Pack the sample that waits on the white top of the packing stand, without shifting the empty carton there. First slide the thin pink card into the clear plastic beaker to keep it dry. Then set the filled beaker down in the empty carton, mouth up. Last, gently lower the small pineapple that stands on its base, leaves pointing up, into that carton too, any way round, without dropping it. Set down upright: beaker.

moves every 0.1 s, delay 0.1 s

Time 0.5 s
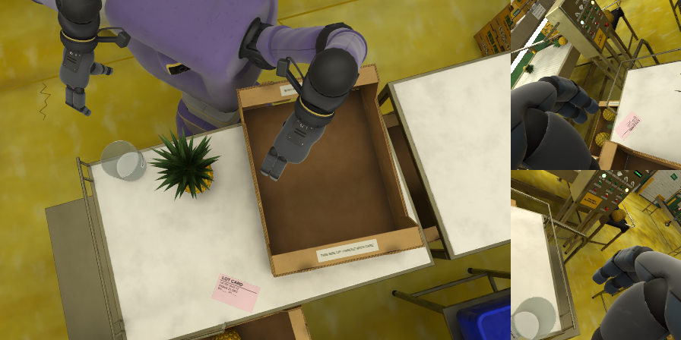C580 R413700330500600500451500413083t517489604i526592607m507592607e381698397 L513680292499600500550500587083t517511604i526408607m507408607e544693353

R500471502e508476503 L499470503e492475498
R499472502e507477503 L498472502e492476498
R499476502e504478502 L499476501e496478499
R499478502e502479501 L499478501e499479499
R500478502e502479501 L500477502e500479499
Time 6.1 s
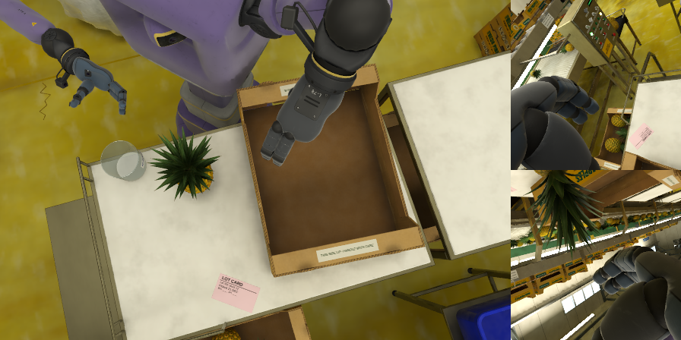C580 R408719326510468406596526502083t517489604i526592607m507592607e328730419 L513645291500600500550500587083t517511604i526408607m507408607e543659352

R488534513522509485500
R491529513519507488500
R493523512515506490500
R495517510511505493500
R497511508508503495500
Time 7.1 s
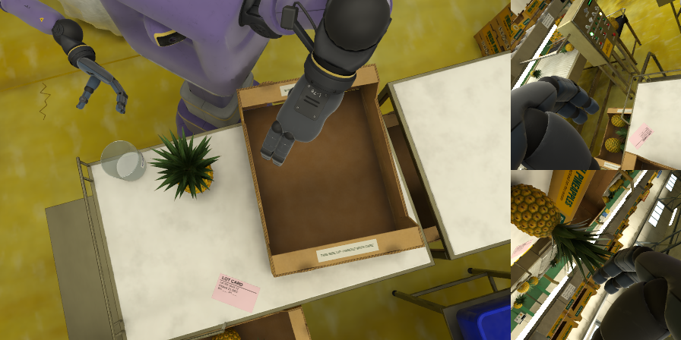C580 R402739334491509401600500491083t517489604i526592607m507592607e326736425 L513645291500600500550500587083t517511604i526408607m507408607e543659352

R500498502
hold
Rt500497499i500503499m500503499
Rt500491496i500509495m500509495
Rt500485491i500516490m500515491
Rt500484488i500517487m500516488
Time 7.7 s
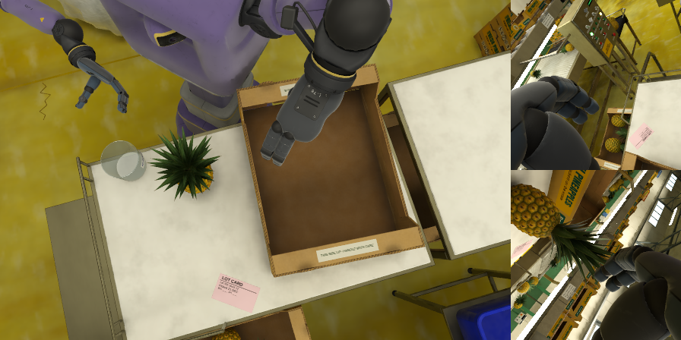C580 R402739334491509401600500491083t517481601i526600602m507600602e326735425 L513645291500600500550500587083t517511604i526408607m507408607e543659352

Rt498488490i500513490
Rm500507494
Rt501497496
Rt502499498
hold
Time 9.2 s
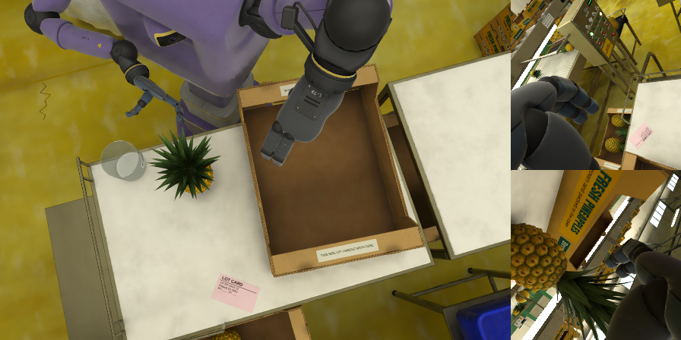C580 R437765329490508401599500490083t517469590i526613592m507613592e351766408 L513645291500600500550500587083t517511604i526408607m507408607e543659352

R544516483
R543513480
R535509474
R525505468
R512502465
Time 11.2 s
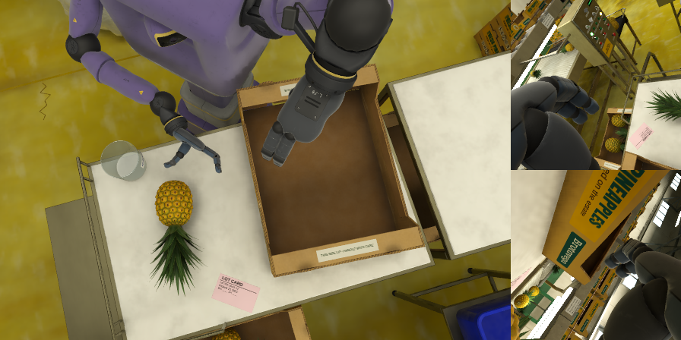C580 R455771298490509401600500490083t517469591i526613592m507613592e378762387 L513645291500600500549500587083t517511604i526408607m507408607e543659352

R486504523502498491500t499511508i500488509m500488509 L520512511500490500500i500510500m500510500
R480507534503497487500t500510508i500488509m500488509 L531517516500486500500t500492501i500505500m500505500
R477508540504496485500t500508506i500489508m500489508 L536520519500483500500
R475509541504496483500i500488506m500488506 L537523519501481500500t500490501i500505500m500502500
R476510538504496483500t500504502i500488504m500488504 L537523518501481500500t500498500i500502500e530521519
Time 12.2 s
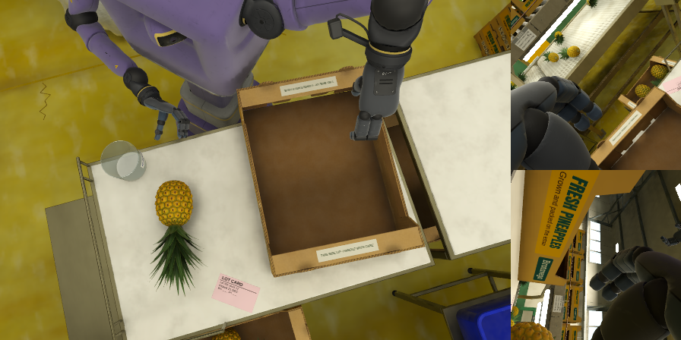C580 R437782328512523403585448498074t517490604i526579607m507579607e365787428 L549669306498600502490498599066t517501606i526418607m507418607e574677376

R489511514504496483500t500510502i500499500m500499500 L530530507497482503500e516520526
R489511513505496483500t500507502i500493500m500496500 L523532500495484505500e516524521
R489509514504496483500t500498499i500499500m500499500 L516533495492485507500
R489510514504497483500t500500499 L506534488490488509500
R490510514504497483500t500498499 L498533482488491510500
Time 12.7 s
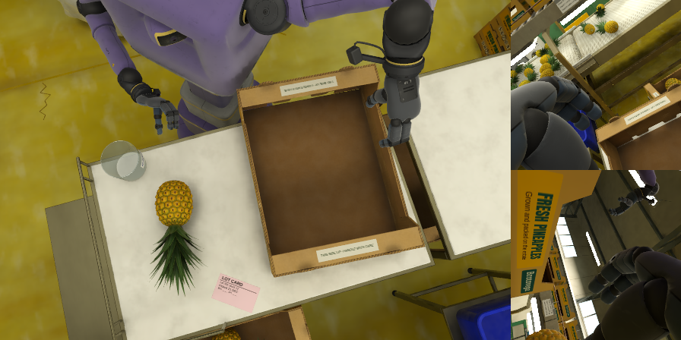C580 R431789336528524407562422498061t517501606i526577607m507577607e370792441 L561689303486598487460507591067t517501606i526418607m507418607e583692385

R490511514504496483500t500500499 L490531476486494511500
R489511514504496483500t500502500 L484529474485496511500
R489511514505496483500 L481527473484497511500
R489511514505496483500t500502500i500497500m500499500 L480526472484498511500
R490511514504496483500t500514500i500489499m500494500 L480525472485499511500
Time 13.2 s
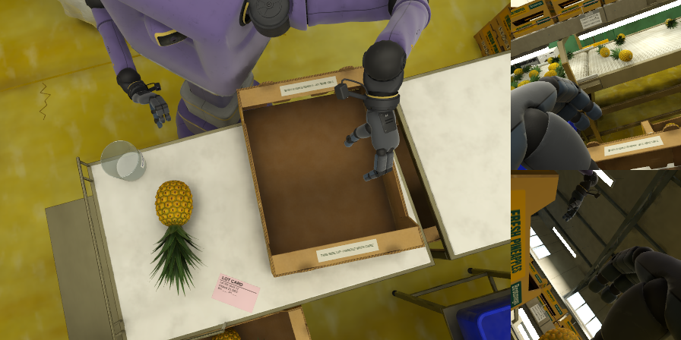C580 R427795343541522411538408495059t517502606i526577607m507577607e373794449 L553703288470587461451521585067t517501606i526418607m507418607e587706385

R490511514504496483500t500501500i500501500m500501500 L480526472485499511500
R490511514504497483500t500499499i500503500m500503500 L480526472484499512500
R490511513504497485500 L479526471484499512500
R492509511503497488500 L477527470485498511500
R494506507502498492500 L477526470486498510500
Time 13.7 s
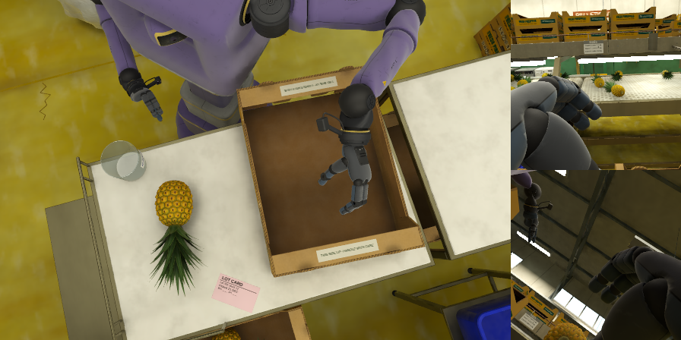C580 R422800349551515415511401490058t517504605i526577607m507577607e375795453 L542718271456566439443532576067t517501606i526418607m507418607e587713378

R497502504501499496500 L484516482491499506500
L494504495
hold
R500499503
hold
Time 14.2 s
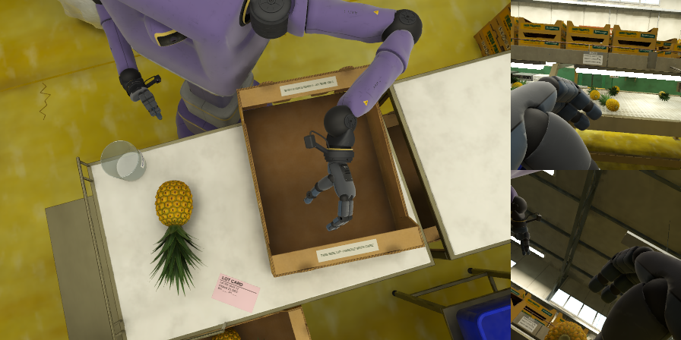C580 R422801350553514416508401489058t517504605i526577607m507577607e375795453 L538722266453558434441535573067t517501606i526418607m507418607e587717374

hold
hold
L499497503
hold
hold
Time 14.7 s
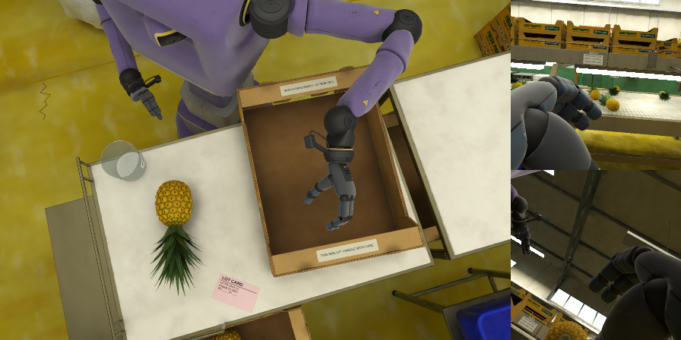C580 R422801350552514416508401489058t517504605i526577607m507577607e375795453 L538722266453558434441535573067t517501606i526418607m507418607e587716373

hold
L496502491497500502500
L491507479493500504500
L487512467490500506500
L484514459489500507500
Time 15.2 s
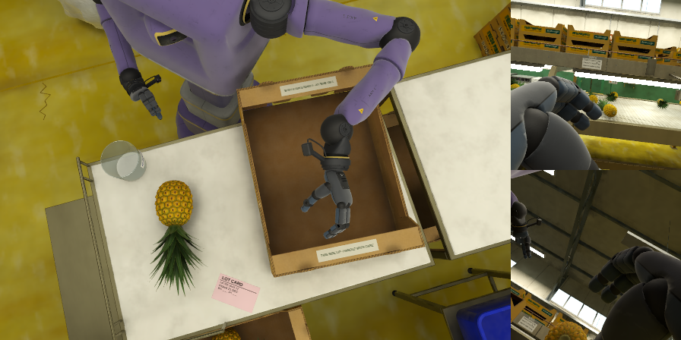C580 R422801350552514416508401489058t517504605i526577607m507577607e375795453 L535726255450548428438538569067t517501606i526418607m507418607e585719366

L481516456489500507500
L479517457490499507500
L476517460494499505500
L473517463499498503500
L469517468506497499500
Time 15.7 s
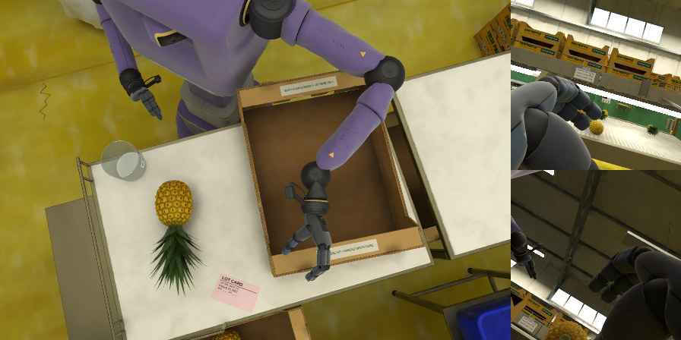C580 R422801350552514416508401489058t517504605i526577607m507577607e375795453 L524735233447535423434540563067t517501606i526418607m507418607e573721342

L467515474512496497500
L469511482515496495500
L471510487516497494500
Re500501499 L472510489517497494500e471490476
L472510489517497494500e467488475
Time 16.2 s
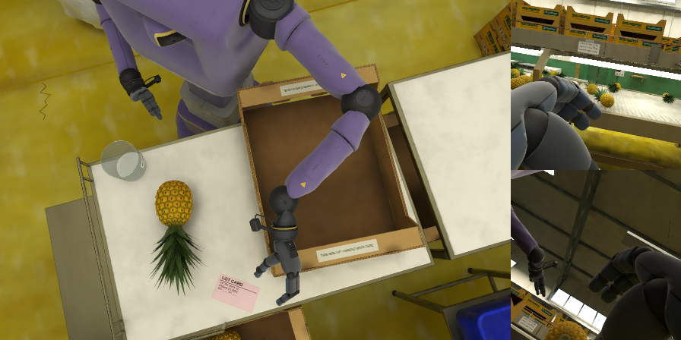C580 R422801350552514416508401489058t517504605i526577607m507577607e375795453 L508744222455559433433527569067t517501606i526418607m507418607e558719326

L472509488517497494500e464489476
R499498502 L472510488517497493500e460489477
L472512488517497493500
L472515489516497494500
L473526490515497495500
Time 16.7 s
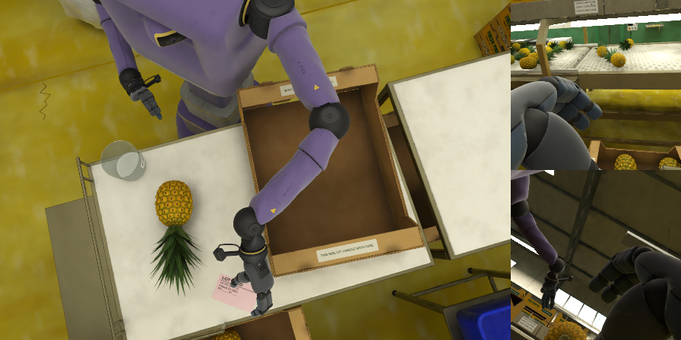C580 R421801350552514416508401489058t517504605i526577607m507577607e375795454 L492753215467583455431511572067t517501606i526418607m507418607e537714314

L475536491513497496500
L483545495509498497500
R500499501 L490549498504499498500
L496549501501500499500
L497545502500500500500e483522499
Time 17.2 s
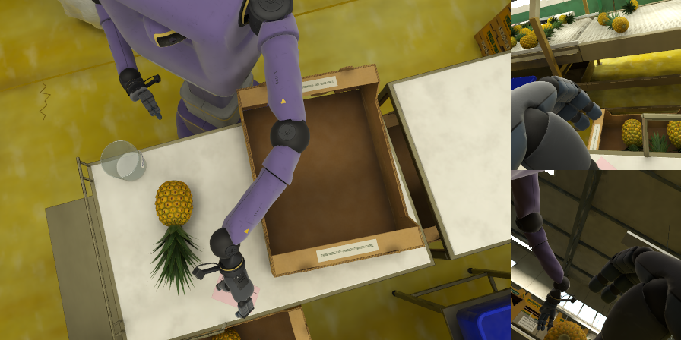C580 R421801350552514416508401489058t517504605i526577607m507577607e375795454 L485776213472589465430506571067t517501606i526418607m507418607e519724310

L497535502
L498523502
L499511502
hold
hold
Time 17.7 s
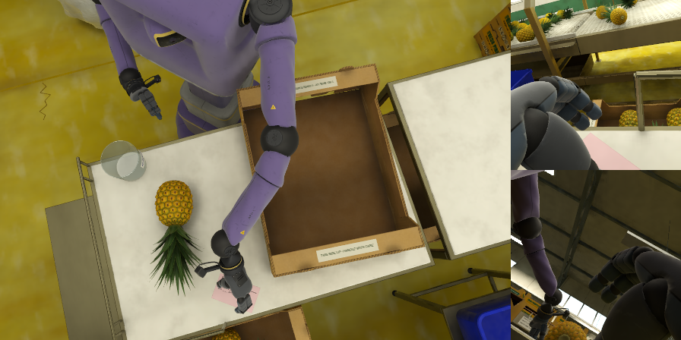C580 R421801350552514416508401489058t517504605i526577607m507577607e375795454 L484787213471589464430506571067t517501606i526418607m507418607e515730310

hold
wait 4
L502507502
L504517502
L505523501
L505522501
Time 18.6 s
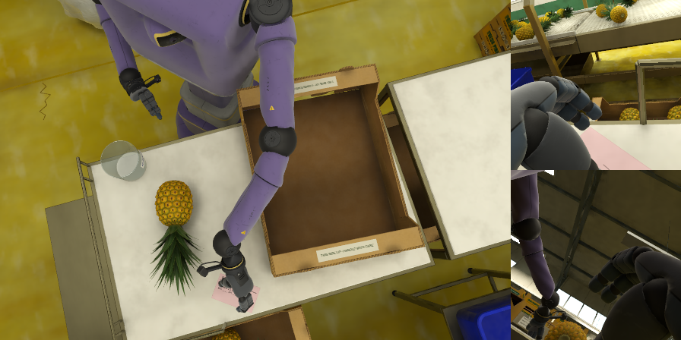C580 R421801350552514416508401489058t517504605i526577607m507577607e375795454 L486794212472589465430506571067t517501606i526418607m507418607e513734311

L503517502
L502512502
L501510502500500500500
L500509502
L500504502
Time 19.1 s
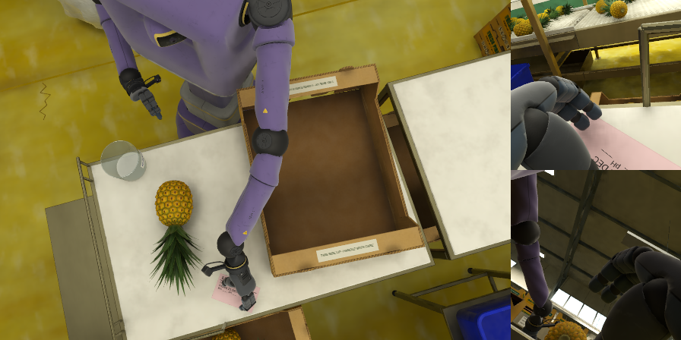C580 R421801350552514416508401489058t517504605i526577607m507577607e375795454 L487802212471589464430506571068t517502606i526418607m507418607e508740312

hold
hold
hold
L497501512501501499500t498499500
L496501522501502498500t498499499
L497501529502503497500e530483499
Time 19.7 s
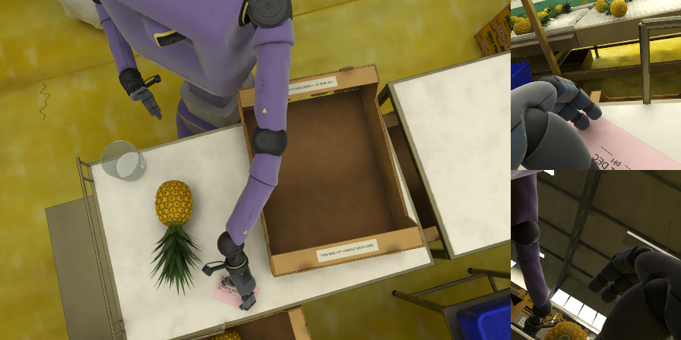C580 R421801350552514416508401489058t517504605i526577607m507577607e375795453 L486802215471589466430505572067t518501606i526418607m507418607e514737311

L496501536503504497500e529484500
L494500541503504497500t496502499
L494500544503504496500t496503500
L493500545503504496500t496503500
L493501546504505496500t496502500
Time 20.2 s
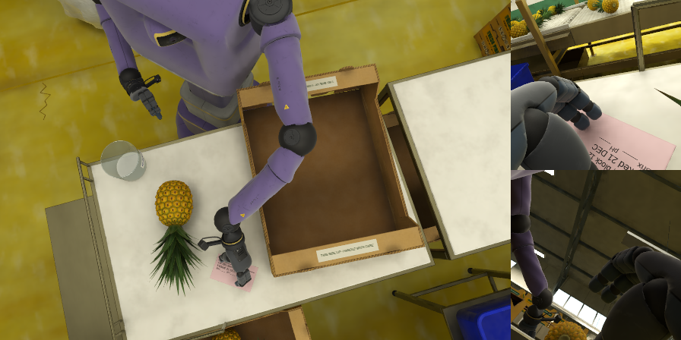C580 R421801350553514416508401489058t517504605i526577607m507577607e375795453 L483802236475593472436505577067t518501605i526418607m507418607e529731313

L493501546504505496500t496502500e516493504
L493501546504505496500e512494503
L492501546503505496500e508496502
L491501546503504496500
L490501545504504496500t500499500i500501500
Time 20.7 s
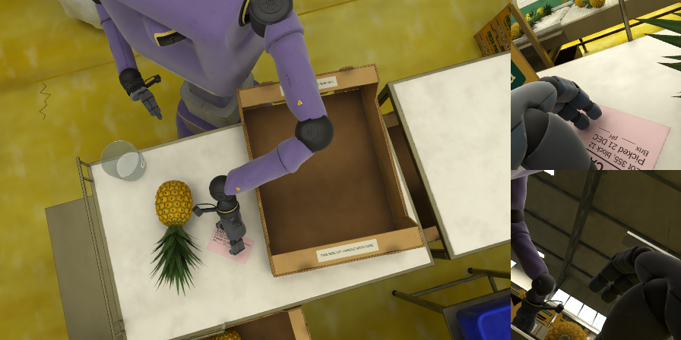C580 R421801350552514416508401489058t517504605i526577607m507577607e375795453 L479802257478595479443504582069t515503606i526418607m507418607e536728314

L488501545504505495500t501495501i500504500m500502500
L486501544503505495500t502491501i500507500m500504500
L484501544503505496500t501500500i500499500m500499500e489499496
L483501544503505496500t500504499i500498500m500498500
L481501543503504495500t499508499
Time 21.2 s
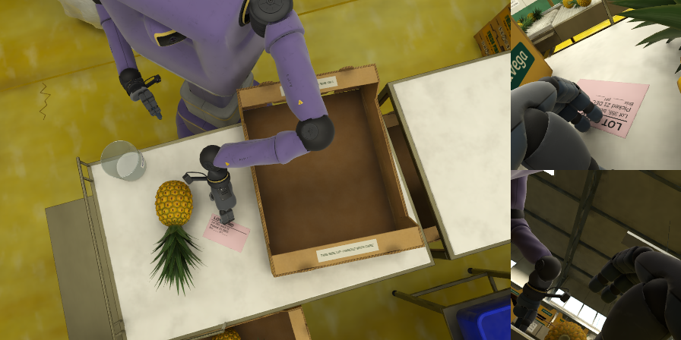C580 R421801350552514416508401489058t517504605i526577607m507577607e375795453 L471802281484598488451503587062t518497606i526419607m507419607e534727313

L480501542503504495500t499507499
L479501541503505495500t499505499
L479500542503505496500e472504495
L479500542503505496500e470503495
L479500541503505496500t500499500
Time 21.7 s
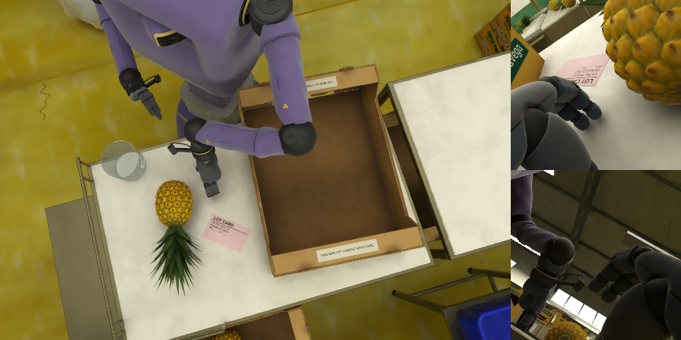C580 R421801350552514416508401489058t517504605i526577607m507577607e375795453 L461803300491599493458502590070t517504605i526418607m507418607e520730311

L479500540503504495500t500498500
L479500540503504496500
L481500536502504497500t500498500
L484500531502504497500e471505502
L487500526502503497500
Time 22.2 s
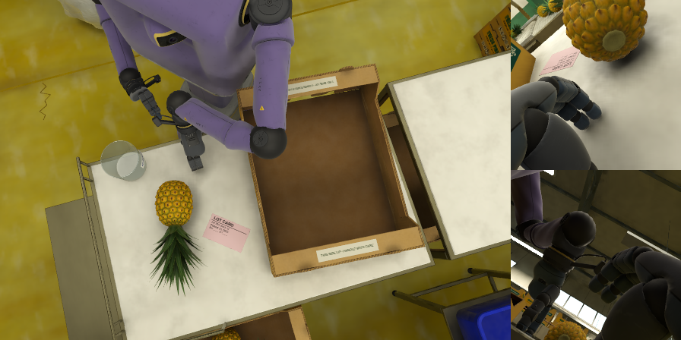C580 R421801350552514416508401489058t517504605i526577607m507577607e375795454 L450803320498600498465501594069t517502605i526417606m507417606e503734311

L490499520502502498500
L495499512
Lm500501500
hold
Lm500502500
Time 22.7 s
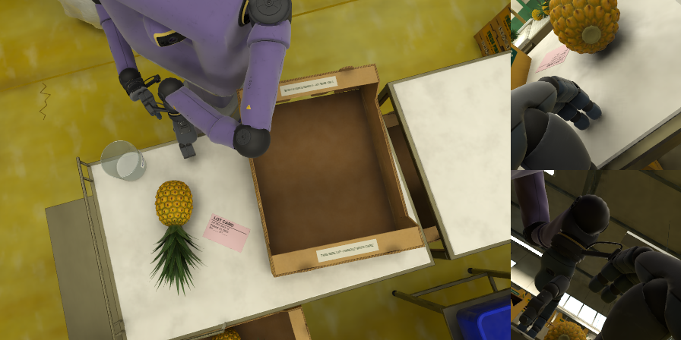C580 R421801350552514416508401489058t517504605i526577607m507577607e375795454 L447803326500600500467501594068t517501605i526418607m507418607e498736312

L501497501t500491500i500507500m500508500
L501486501t500487500i500512500m500512500
L502476497t500495500i500508500m500508500
L510475486t500489500i500506500
L519480474t500497500i500504500m500504500e531478495
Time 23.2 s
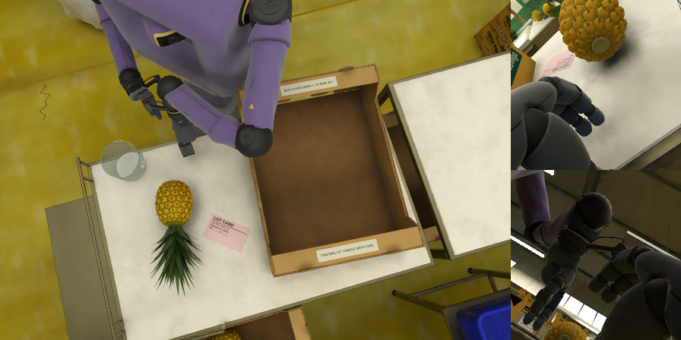C580 R421801350553514416508401489058t517504605i526577607m507577607e375795454 L449794322500600500467500594046t517489605i526428607m507428607e502731310

L524489464t500487499i500509498m500505499
L527495459500501500500t500501500i500501500m500501500
L528498457t500502500i500500501m500500501
L527498457i500499501m500499501
L524499457e531493506
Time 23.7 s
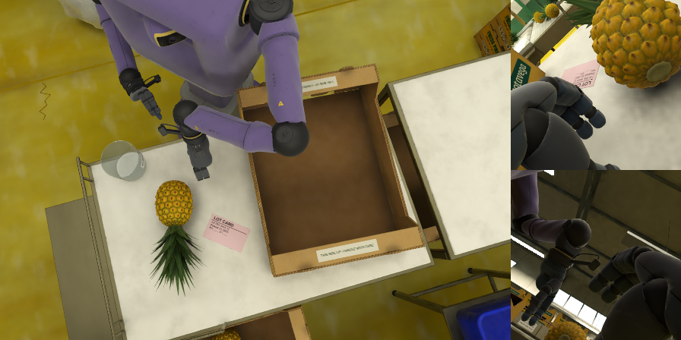C580 R421801350552514416508401489058t517504605i526577607m507577607e375795453 L462793302500600500468500595041t517488605i526431607m507431607e524724311

L523499455e526491506
L520499454
L519498454499500499500
L517498453
L515499453500501500500
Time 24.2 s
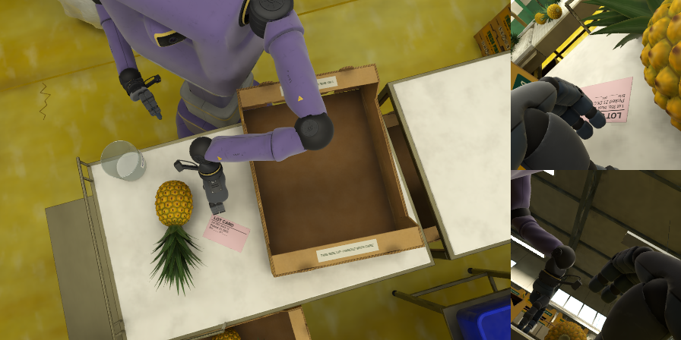C580 R421801350552514416508401489058t517504605i526577607m507577607e375795453 L473793277501600500468500595042t517489605i526431607m507431607e535722314

L513499455
L512498459
L509498469499500500500e494498498
L506499480
L502498491
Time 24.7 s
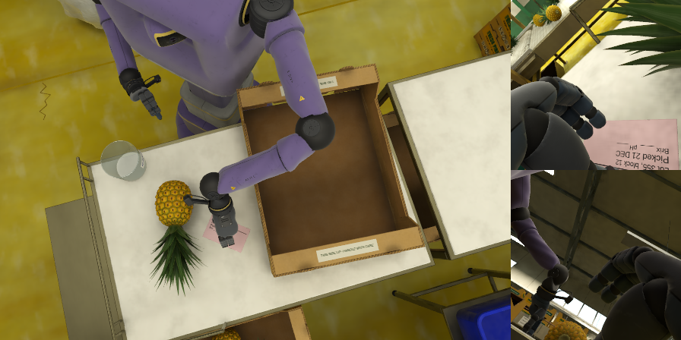C580 R421801350552514416508401489058t517504605i526577607m507577607e375794453 L479793256500600500469500595042t517489605i526431607m507431607e534721313

hold
hold
L500499501
L499507501
L498516502500499500500
L498517503
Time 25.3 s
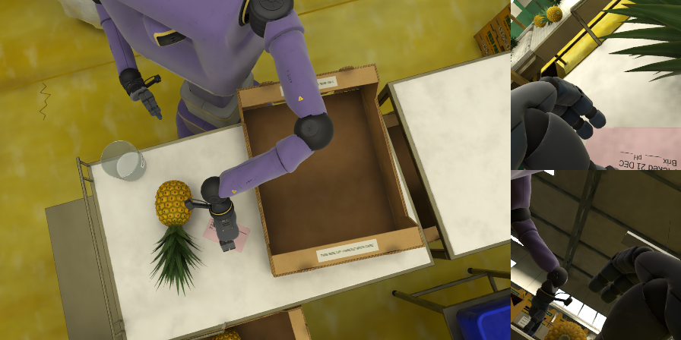C580 R421801350552514416508401489058t517504605i526577607m507577607e375794453 L479797256500600500468500595042t517489605i526431607m507431607e533723313

L499513502
L500511502
L500509502
L500505502
hold
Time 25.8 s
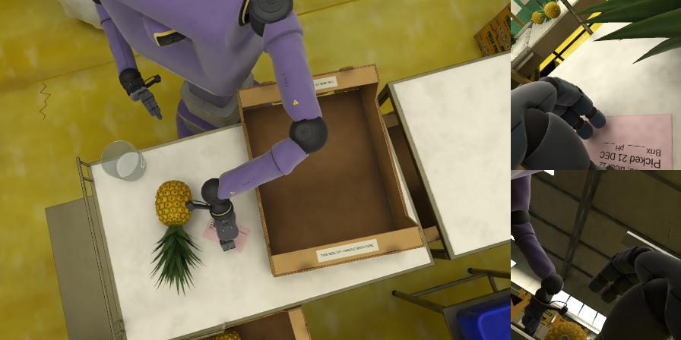C580 R421801350552514416508401489058t517504605i526577607m507577607e375794453 L479802256500600500468500595041t517489605i526432607m507432607e531726313

Li500499500m500499500
hold
L499501503
L499502512
L498503522500501500500t500500501
L498503531t500501501e508498502
L498503537501502500500e508497502
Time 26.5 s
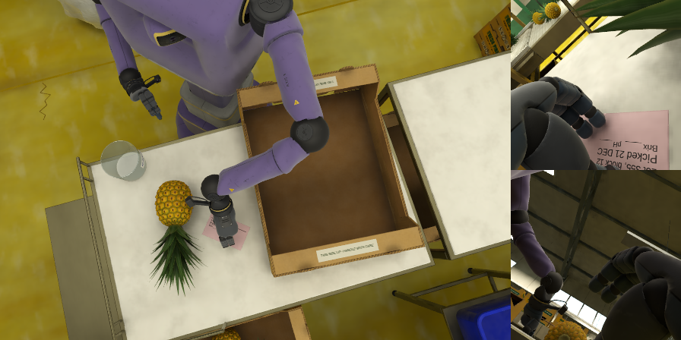C580 R421801350552514416508401489058t517504605i526577607m507577607e375795453 L478802262500600499468501595039t517485605i526430607m507430607e533726313

L497503540t499505501
L497503540500502499500t498507501
L498503540500502499500t498507500m500501500
L498504539500502499500t498507500
L498504536500502499500t498507500
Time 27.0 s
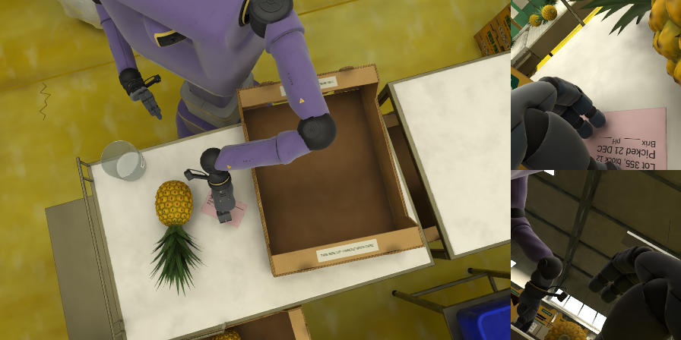C580 R421801350552514416508401489058t517504605i526577607m507577607e375795453 L476802280500600500472500596040t517486606i526431607m507431607e537726315

L498504529t498507500
L500503518501501499500
hold
Lt499506500
L501503503
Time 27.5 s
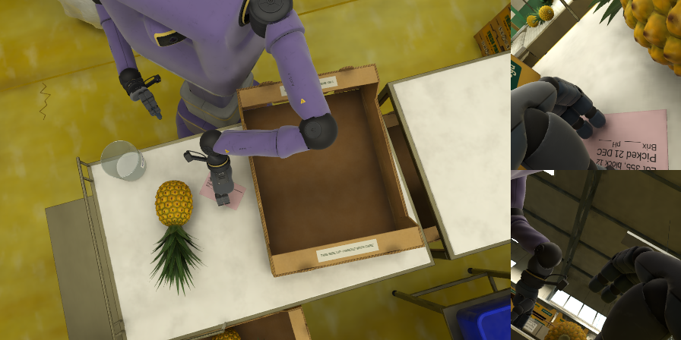C580 R421801350552514416508401489058t517504605i526577607m507577607e375795453 L475802289500600500473500596044t516490606i526431607m507431607e537727315

L500503505t499504499
L494503514500501500500t499503499e492500497
L488503523500502500500t500498500i500502500m500501500
L483503530500503500500t501491500i500506499m500504499
L481503532501504500500t502486499i500510498m500506499
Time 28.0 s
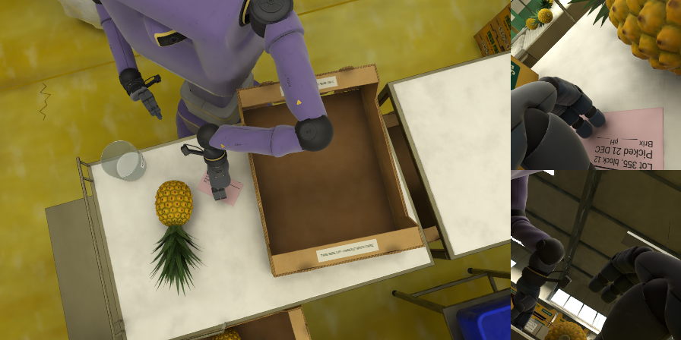C580 R421801350552514416508401489058t517504605i526577607m507577607e375795453 L469802298500600499476501597036t515484605i526433606m507433606e533728313

L481503533501504500500t502489499
L481503533500503499500t502508501i500497500m500497500e474506494
L481502533500503499500t501514502i500495501m500494501
L481502533500503500500t501517502i500495501m500493501
L482503534501503500500t501516501m500497501
